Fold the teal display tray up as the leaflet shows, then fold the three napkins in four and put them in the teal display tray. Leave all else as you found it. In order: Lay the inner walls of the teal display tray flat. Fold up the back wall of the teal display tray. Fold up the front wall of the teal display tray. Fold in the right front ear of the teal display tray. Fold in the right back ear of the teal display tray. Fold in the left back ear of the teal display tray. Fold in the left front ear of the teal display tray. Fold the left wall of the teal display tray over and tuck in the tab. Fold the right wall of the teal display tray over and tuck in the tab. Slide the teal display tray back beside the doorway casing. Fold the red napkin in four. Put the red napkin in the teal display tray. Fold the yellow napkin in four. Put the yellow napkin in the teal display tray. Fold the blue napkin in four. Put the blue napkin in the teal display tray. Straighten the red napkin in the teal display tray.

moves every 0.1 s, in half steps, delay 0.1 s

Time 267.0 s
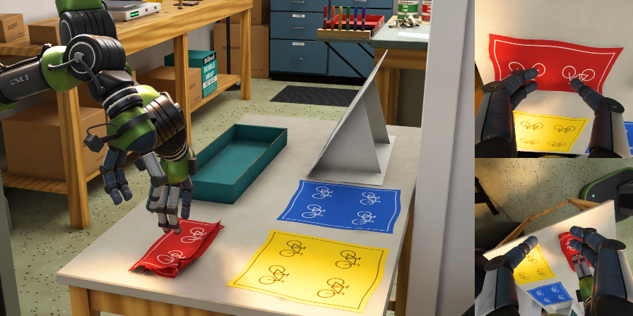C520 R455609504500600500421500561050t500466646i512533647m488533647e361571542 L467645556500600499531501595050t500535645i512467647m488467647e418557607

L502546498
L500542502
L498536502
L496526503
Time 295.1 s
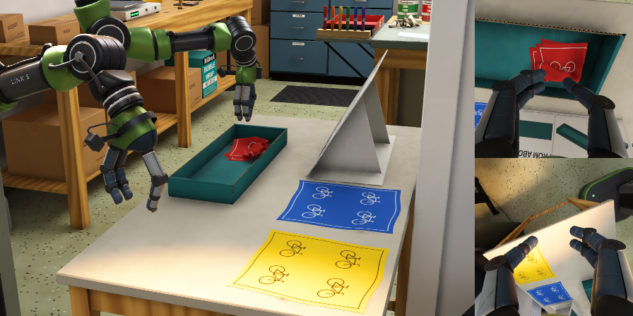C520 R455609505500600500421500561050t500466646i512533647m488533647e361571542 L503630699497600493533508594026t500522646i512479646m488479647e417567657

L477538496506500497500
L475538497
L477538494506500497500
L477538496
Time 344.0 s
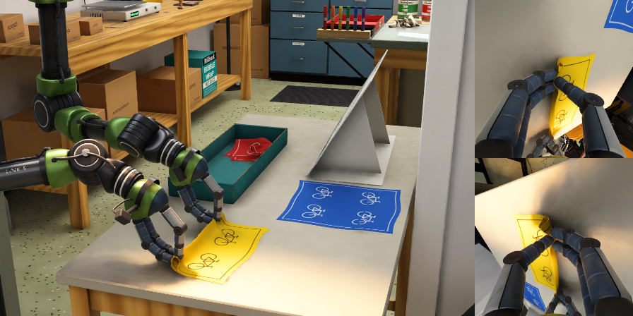C520 R465652537545588482419548533000t500491645i512504646m488503647e341613543 L482652578545588482581452467000t500509646i512496647m488497647e384613656

R496500501
hold
hold
R492498501504500509500 L493498503504500511500
R487498505508500521500t500501499i500502500m500501499 L487500506510498521500t500499498i500499499m500500498
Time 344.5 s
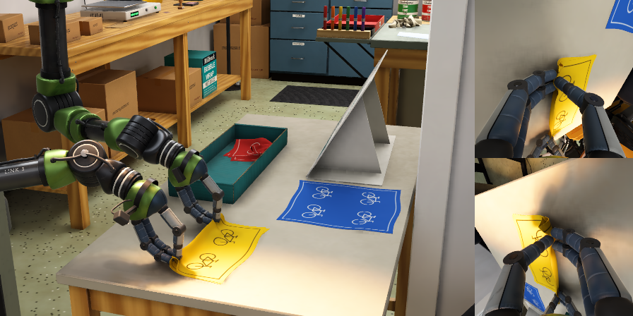C520 R465652537544588482419548533000t500491645i512504646m488503647e340612542 L482652578545588482581452467000t500509646i512496647m488497647e383613657

R489496504514500530500t500491500i500512501m500512500 L489496506514500530500t500508499i500489500m500488499
R493496503515500536500t500485500i500519500m500520500 L493496503514500534500t500515500i500482500m500480500
R493494503514500534500t500485500i500517500m500519500 L494494503514502534500t500515500i500482500m500481500
R489496506512498530500i500511500m500512500 L489496504514500532500t500510500
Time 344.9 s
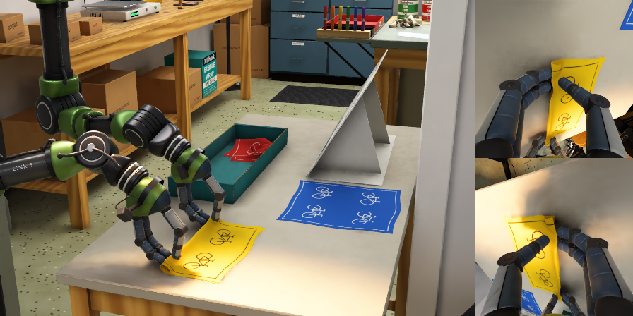C520 R463652537528595488412531536018t500481645i512516647m488516647e345613543 L480652579529595488588469464017t500519645i512484647m488485647e387613653

R483498507510498522500t500496500 L483498507511500524500t500504500
R479500510507500517500 L477498508507500517500
R476498511504500511500 L474498511504500511500
R474496513503500507500 L472496511503500507500
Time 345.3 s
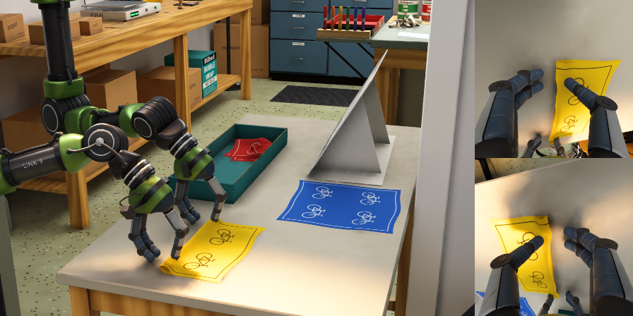C520 R460652539515599494409516537031t500475645i512523647m488524647e350614544 L477652581515599494591484462032t500525645i512476646m488476646e391614649

R472490513503500506500 L474490511503500506500
R474488511503500506500 L477486508503498506500
R480486502501502504500 L485484505501494504500
R486486492501504504500 L492486499501488504500
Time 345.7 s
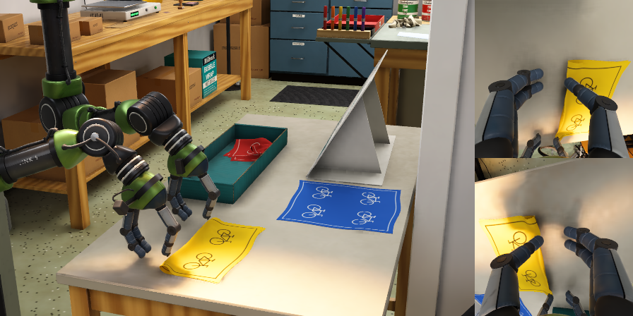C520 R455650540512599495408512537031t500475645i512523647m488524647e348613544 L473650582511599496592488463032t500525645i512476646m488476646e390614650

R490482481501508504500 L499484496501478506500
R489478476503510506500 L502478491501468506500
R486476470503512506500 L504476489501462508500
R484476468503512506500 L502476489501460508500
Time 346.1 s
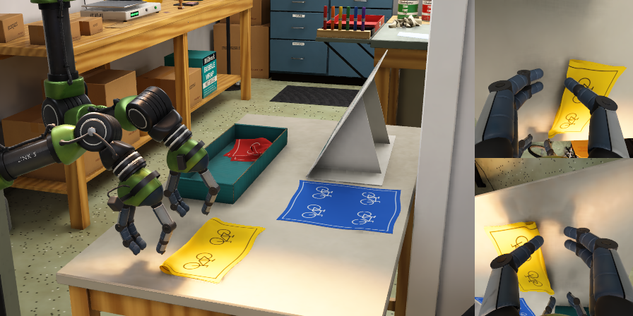C520 R454648537509600496410510542031t500475645i512523647m488524647e348613544 L473648581509600497597491476032t500525645i512476646m488476646e392614648

R487480474501510504500 L501480492503466506500
R490486481501508504500 L501484494503476504500
R494492491 L499490496500486502500
L500496498500494502500
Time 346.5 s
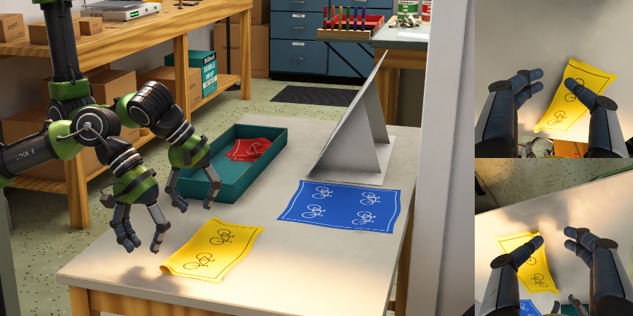C520 R452645533506600497412507547031t500475645i512523647m488524647e349613544 L473645580506600500600494494032t500525645i512476646m488476646e396613643

hold
R498498500
L498498502
hold
R498490500e500490500 L498490502e500492500
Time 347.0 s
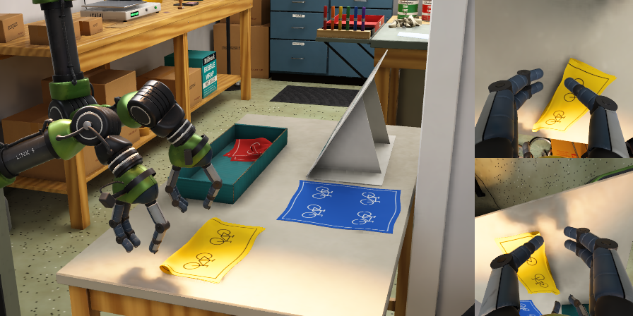C520 R452645533506600497412507547031t500475645i512523647m488524647e350613544 L474644580505600500600495496032t500525645i512476646m488476646e397613642

R498476500e500476500 L498476500e500476500
R498456500e500460500 L498458500e500460500
R498442502e502450500 L498442500e502450498
R498436502e504448499 L498436500e502446498
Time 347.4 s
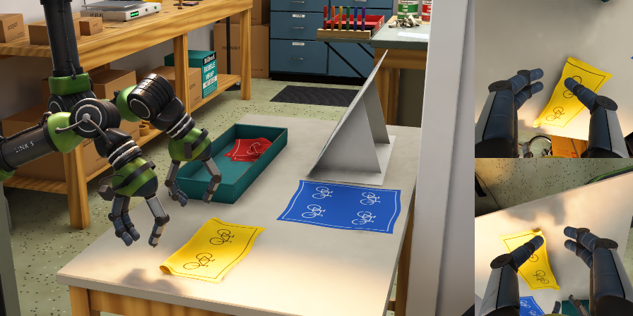C520 R452638532506600497412507547031t500475645i512523647m488524647e350608544 L473639580505600500600495496032t500525645i512476646m488476646e397608642

R498438502e504448499 L498436500e502446498
R498444500e502448500 L498444500e502448498
R498448500e500448500 L498448500e500448500
R498448500e500448500 L498448500e500448500
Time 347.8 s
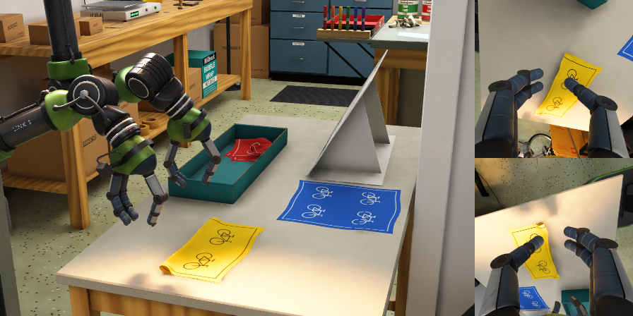C520 R452628533506600497412507547031t500475645i512523647m488524647e350599544 L473628580505600500600495496032t500525645i512476646m488476646e397599642

R498448500e500448500 L498448502e500448500
R498452500e500448500 L498452502e500448500
R498464500e498452500 L498464502e498452502
hold
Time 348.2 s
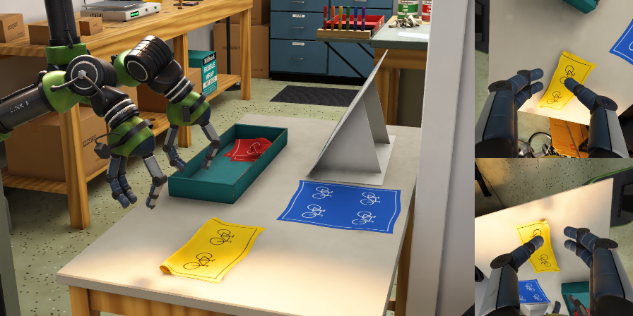C520 R452620532506600497412507547031t500475645i512523647m488524647e350590544 L473620580505600500600495496032t500525645i512476646m488476646e397590642

hold
hold
hold
hold
R497496494500502500500 L499502496500494500500t500503500i500498500m500497500
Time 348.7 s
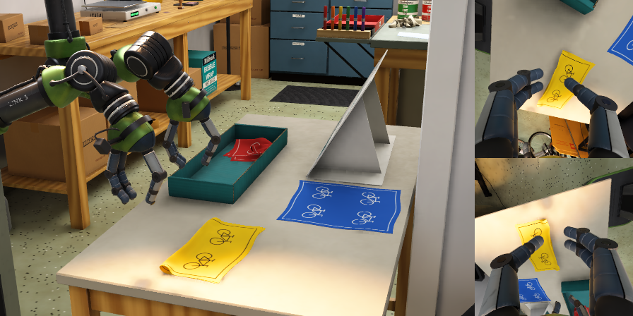C520 R452620532506600497412507547031t500475645i512523647m488524647e350588544 L473620580505600500600495496032t500525645i512476646m488476646e397588642

R493496485500504500500 L502506489498486502500
R490496467502508502500 L503514481498474502500t500502500
R485496454502510502500 L506520477499466504500
R484496446502512502500 L505524473499460506500
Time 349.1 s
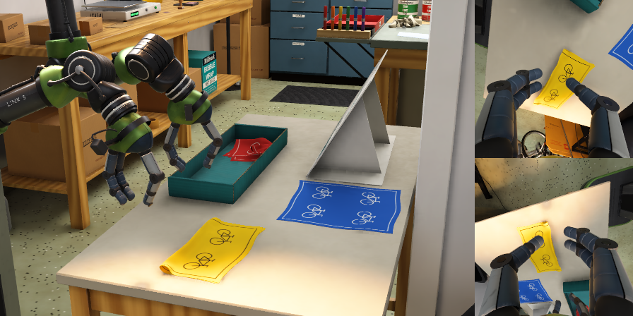C520 R450619528505600497414506551031t500475645i512523647m488524647e350588545 L474622577504600500600496508037t500528645i512474646m488473646e399588639

R482494444500512502500 L505526471499458506500
R480494445501512504500 L502526469499456506500
R481494442501512504500 L502526469499456506500
R482496444501512504500 L504524469499456504500
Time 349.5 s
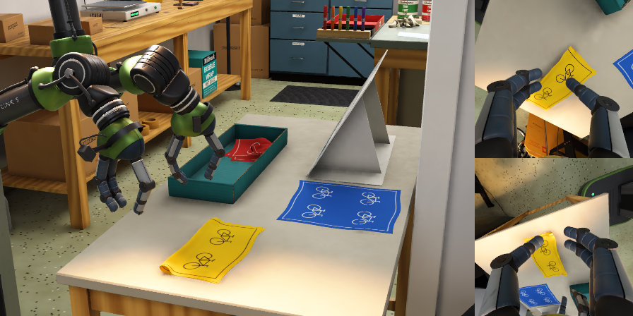C520 R447619518503600498418504557031t500475645i512523647m488524647e350589545 L475627572500600500594500533037t500528645i512474646m488473646e405586632

R482496444502512502500 L505526471499456504500
R482496444500512502500 L505528471499458504500
R482494446500512502500 L505530471498458502500
R482494446501510504500 L505530471500458500500
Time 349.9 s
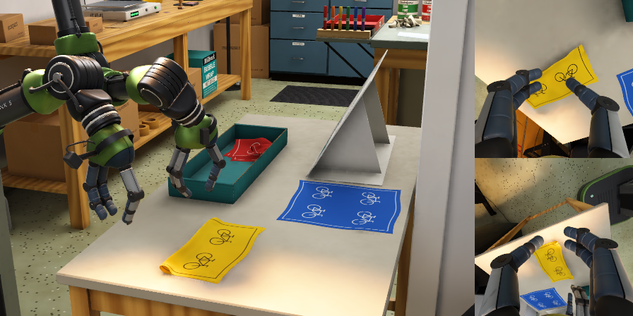C520 R445618509502600499421502562031t500475645i512523647m488524647e351589545 L476631567498600499584503554037t500528645i512474646m488473646e409585627

R482494446501510504500 L504532469500456500500
R483496454500510502500 L505534471500456500500
R488496468500508502500 L505534471500456500500
R493496483 L505534471500456500500
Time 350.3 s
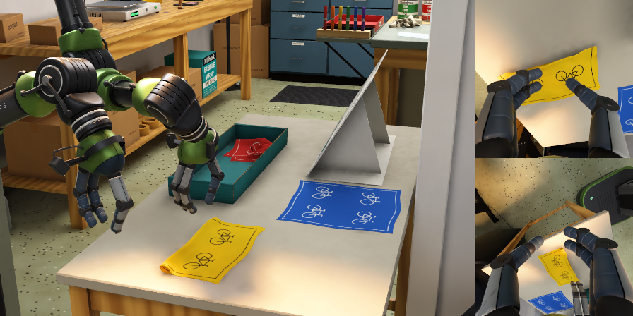C520 R442618500500600500426500567031t500475645i512523647m488524647e354589545 L477638561498600498565503576037t500528645i512474646m488473646e415581618

L507534472502456500500
L505538475502460498500
L505544481500466498500
L502552487500476498500
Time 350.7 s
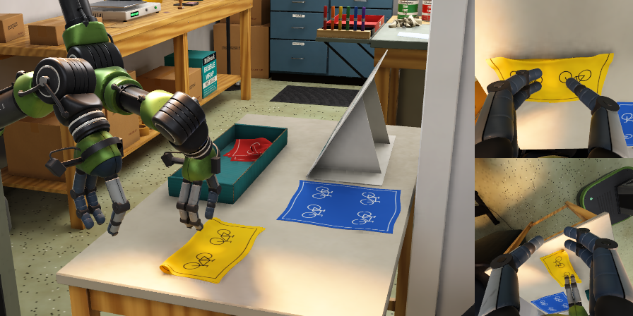C520 R442617499500600500426500567031t500475645i512523647m488524647e354589544 L478644557499600499547501588037t500528645i512474646m488473646e419577612

L501556496500486500500
L500548500500494500500
L498536500498496500500
L498520500
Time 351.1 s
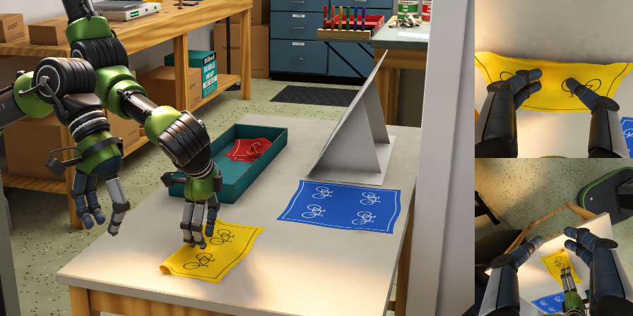C520 R442617499500600500426500567031t500475645i512523647m488524647e354589544 L479653555499600499539501592037t500528645i512474646m488473646e422573607

hold
hold
hold
hold
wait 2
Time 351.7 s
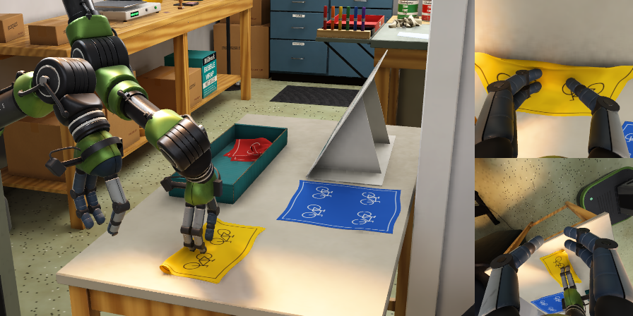C520 R442617499500600500426500567031t500475645i512523647m488524647e354589544 L479654555500600499538501593037t500528646i512474646m488473646e423572606

Lt500500501
R500498502 L498502502
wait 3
Lt500495500i500504500m500504500
R498498502 L498502502
Lt500495500i500504500m500504500
Lt500495500i500504500m500504500
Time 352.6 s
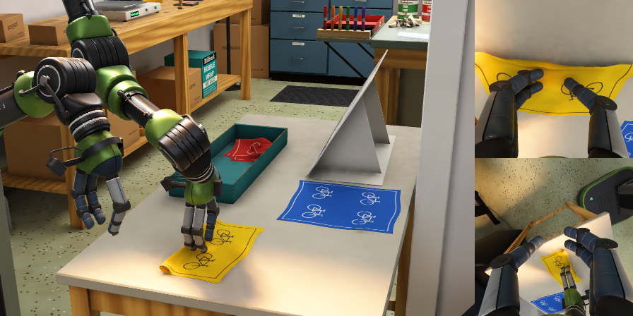C520 R442617499500600500426500567031t500475645i512523647m488524647e354589544 L479654555500600499538501593030t500524646i512477646m488476646e423572606

Lt500495500i500504500m500504500
Lt500495500i500504500m500504500
Lt500495500i500504500m500504500
Lt500495500i500504500m500504500
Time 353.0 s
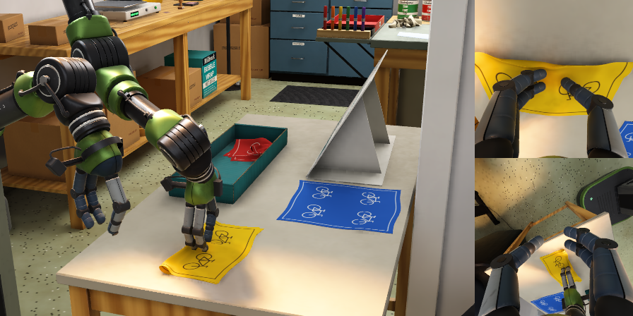C520 R442617499500600500426500567031t500475645i512523647m488524647e354589544 L479654555500600499538502593020t500518645i512481646m488481646e423573606

Lt500496500i500504500m500504500
Lt500496500i500504500m500504500
Lt500496500i500505500m500504500
Lt500496500i500505500m500504500
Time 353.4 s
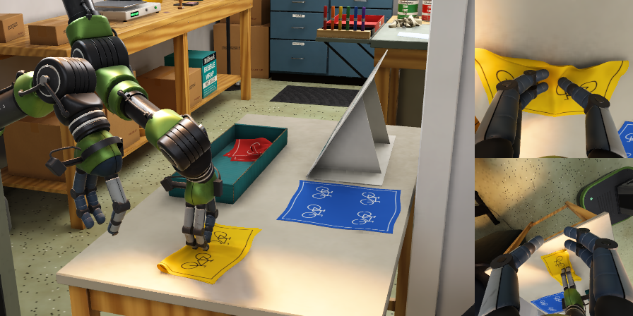C520 R442617499500600500426500567031t500475645i512523647m488524647e354589544 L479654555499600498538502593012t500514645i512484647m488485646e423573606

Lt500496500i500505500m500504500
Lt500496500i500505500m500504500
Lt500496500i500505500m500504500
Lt500496500i500505500m500505500
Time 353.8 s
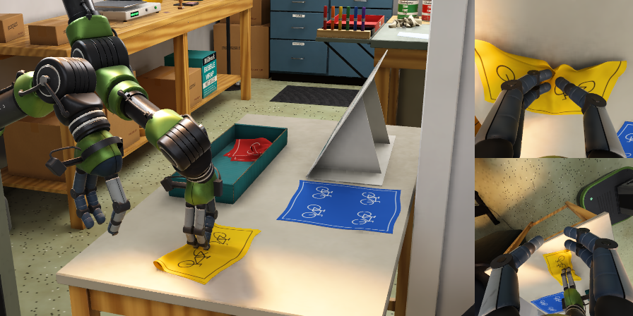C520 R442617499500600500426500567031t500475645i512523647m488524647e354589544 L479654555499600498538502593003t500510645i512490647m488489647e423573606

Lt500495500i500506500m500505500
Lt500501500i500506500m500506500
Lt500500499i500507499m500507499
Lt500500499i500507499m500508499
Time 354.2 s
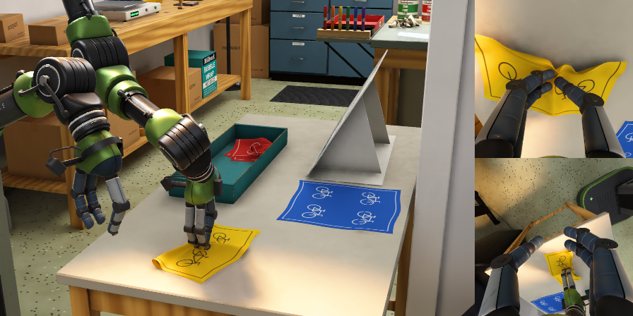C520 R442617499500600500426500567031t500475645i512523647m488524647e354589544 L479654555499600498538502593000t500511646i512494648m488492648e423573606

Li500503499m500503499
Lt500495498i500503498m500504498
Lt500492497i500504497m500505497
hold
hold
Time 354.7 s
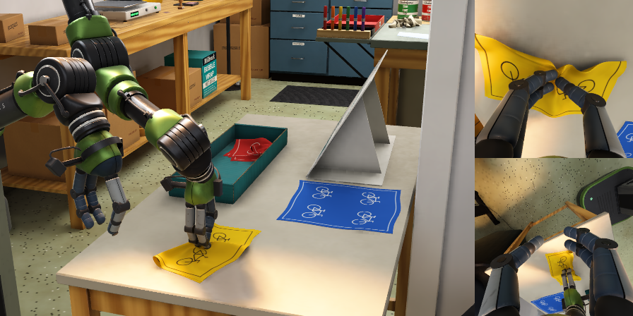C520 R442617499500600500426500567031t500475645i512523647m488524647e354589544 L479654555499600498538502593000t500510645i512497646m488494647e423573606

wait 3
L496496503
L496490503
L498478500
L498468500
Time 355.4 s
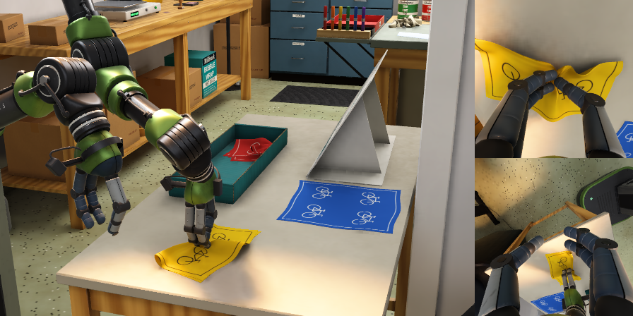C520 R442617499500600500426500567031t500475645i512523647m488524647e354589544 L479654555499600498538502593000t500509645i512496646m488495646e423573606

L498462500
L496462503
L498462502
L499462504498500500500
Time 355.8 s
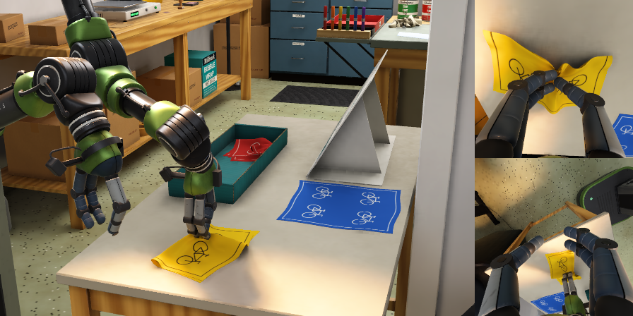C520 R442617499500600500426500567031t500475645i512523647m488524647e354589544 L479648555499600498538502592000t500508645i512496646m488495646e422574608

L499464504
L499464504
L498464502
L498462502
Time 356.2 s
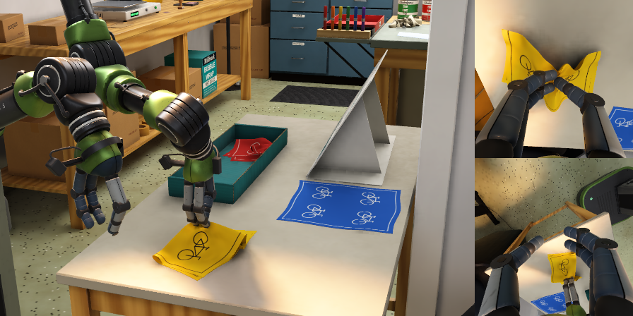C520 R442617499500600500426500567031t500475645i512523647m488524647e354589544 L479642555499600497538503592000t500508645i512496646m488495646e421575609

L498468502500500502500
L498476502
L500486502
hold
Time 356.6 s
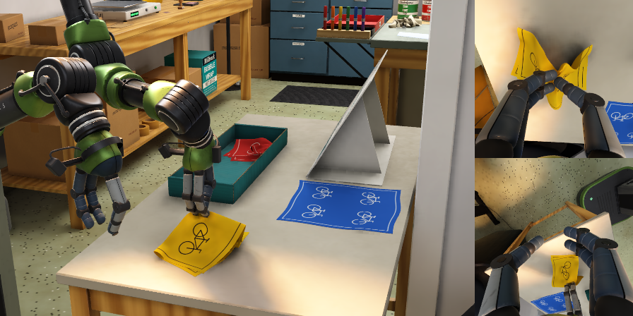C520 R442617499500600500426500567031t500475645i512523647m488524647e354589544 L478637555499600497538503592000t500508645i512496646m488495646e421575610

hold
hold
L498498502
R498488502e502490500 L498490502e500490500
R498474502e502474500 L498474502e500476500
